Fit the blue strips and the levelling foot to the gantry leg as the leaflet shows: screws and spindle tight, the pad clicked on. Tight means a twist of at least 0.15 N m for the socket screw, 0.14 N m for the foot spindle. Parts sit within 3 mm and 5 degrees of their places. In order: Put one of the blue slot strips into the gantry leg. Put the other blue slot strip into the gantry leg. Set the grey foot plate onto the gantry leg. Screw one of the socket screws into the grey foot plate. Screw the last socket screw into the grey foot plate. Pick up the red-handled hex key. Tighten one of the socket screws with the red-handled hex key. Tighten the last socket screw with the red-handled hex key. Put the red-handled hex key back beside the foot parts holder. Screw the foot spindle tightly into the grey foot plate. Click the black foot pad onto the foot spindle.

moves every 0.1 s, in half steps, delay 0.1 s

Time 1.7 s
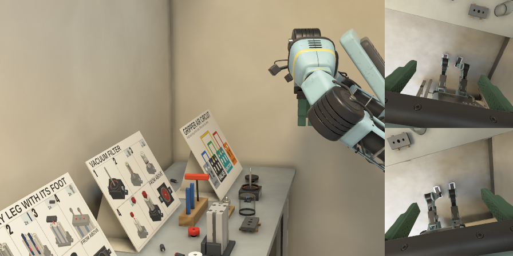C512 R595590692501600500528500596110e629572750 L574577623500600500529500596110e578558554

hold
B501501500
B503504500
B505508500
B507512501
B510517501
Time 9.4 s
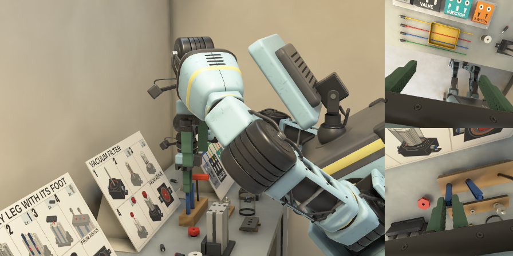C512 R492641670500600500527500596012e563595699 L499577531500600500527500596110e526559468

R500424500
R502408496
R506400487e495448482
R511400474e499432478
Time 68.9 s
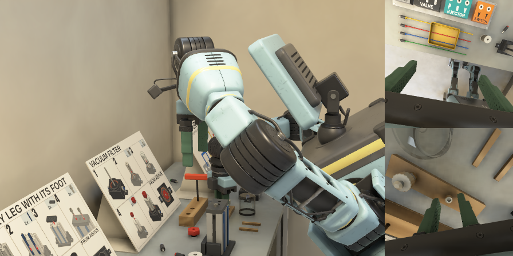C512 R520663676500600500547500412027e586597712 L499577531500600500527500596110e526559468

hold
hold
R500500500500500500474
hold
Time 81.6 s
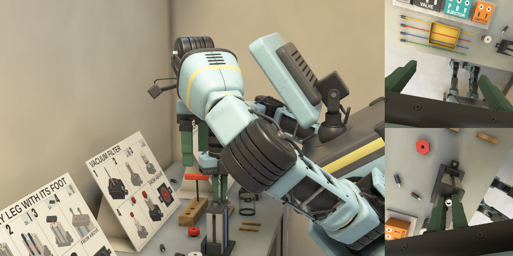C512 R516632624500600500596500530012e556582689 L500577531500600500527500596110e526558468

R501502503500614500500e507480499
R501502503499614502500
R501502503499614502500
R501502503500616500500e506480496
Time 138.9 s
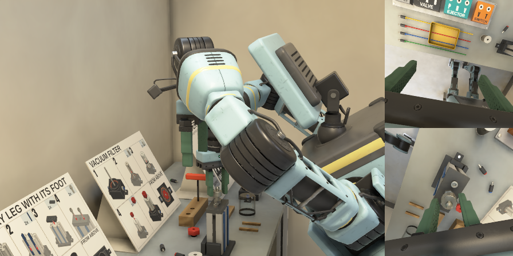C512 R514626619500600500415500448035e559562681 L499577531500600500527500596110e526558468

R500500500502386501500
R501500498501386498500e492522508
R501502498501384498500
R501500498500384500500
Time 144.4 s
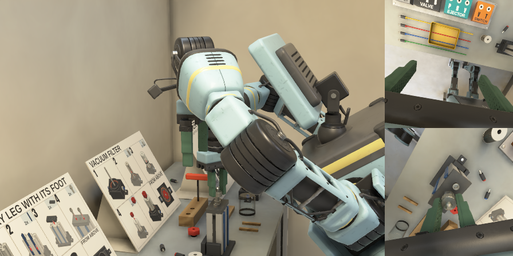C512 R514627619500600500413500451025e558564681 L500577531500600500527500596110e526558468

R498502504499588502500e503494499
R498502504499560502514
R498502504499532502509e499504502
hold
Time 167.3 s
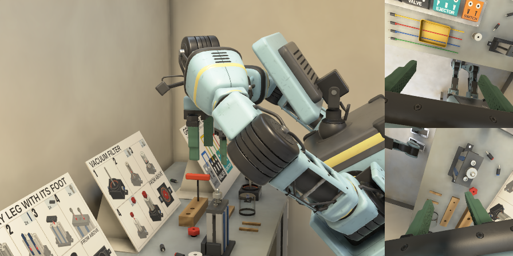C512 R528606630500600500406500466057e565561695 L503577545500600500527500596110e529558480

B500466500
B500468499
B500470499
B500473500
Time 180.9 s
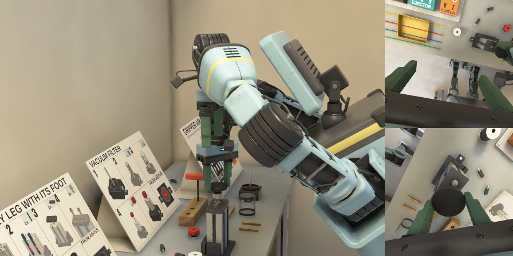C512 R514622619500600501416501447054e550568686 L510577569500600500527500596110e536558506

hold
hold
hold
R497498501
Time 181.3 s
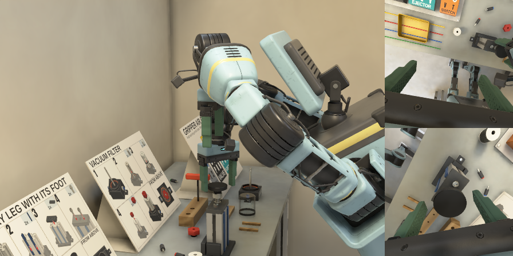C512 R515621619500600500416500446084e550568687 L510577569500600500527500596110e536558506

R500478500
R505454498
R520434494
R535424489
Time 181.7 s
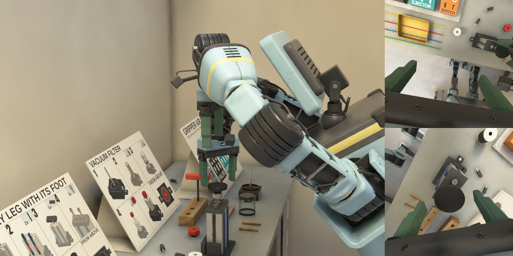C512 R515616619500600499416500447084e551566686 L510577569500600500527500596110e536558506

R555436485
R567456482
R557472484
R537482490
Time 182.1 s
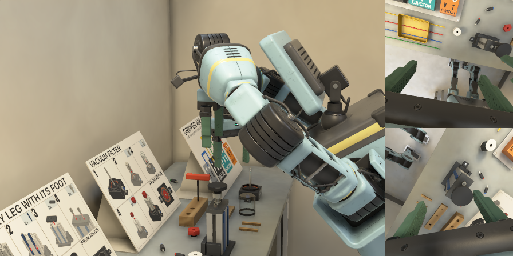C512 R524604616500600499416499446084e556558686 L510577569500600500527500596110e536558506

R518492495
R505498498
hold
hold
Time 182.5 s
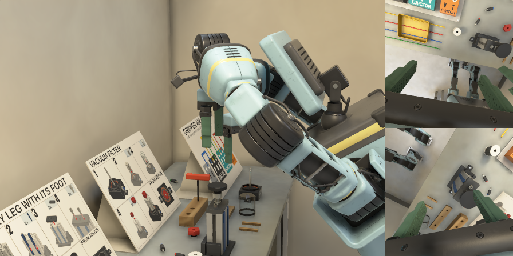C512 R531600614500600500416499446084e557556686 L510577569500600500527500596110e536558506

hold
hold
hold
hold
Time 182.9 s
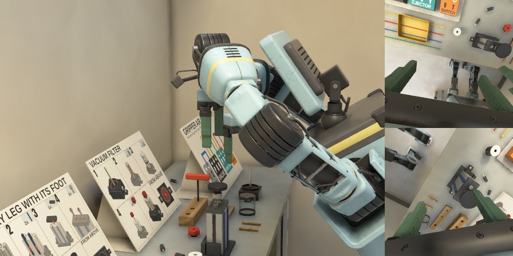C512 R531600614500600500416500446084e557556686 L510577569500600500527500596110e536558506

hold
hold
hold
hold
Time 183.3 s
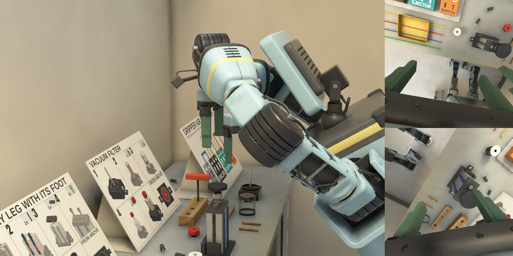C512 R531600614500600500416500446084e557556686 L510577569500600500527500596110e536558506

done
